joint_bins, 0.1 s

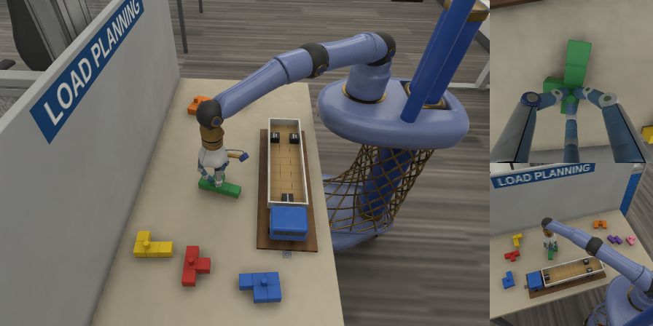R joints -42 73 -13 35 14 72 -19, 577 403 52, 1 1 -100, 61 79 1, 10, tips 0 -14 146, 11 6 146, -11 6 146. Torso joints 590. Base. Camera 452 1045 803, 4 -69 -72, -100 -6 1

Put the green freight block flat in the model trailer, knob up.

128 127 128 126 128 131 128 0 128 128 128 128 128 128 128 128 128 128 128 128 128
